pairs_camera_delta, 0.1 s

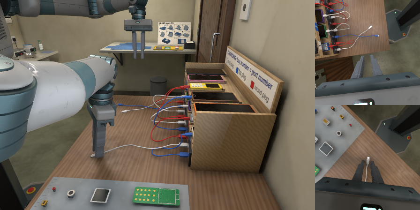R -187 143 600, -15 92 36, -50 -39 78, 24. L -92 -239 937, -1 97 25, -100 -4 8, 24. Camera 416, 0 -89 -45

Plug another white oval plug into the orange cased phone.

R: position x=+0 y=+3 z=+2 | L: position x=+0 y=+0 z=+0
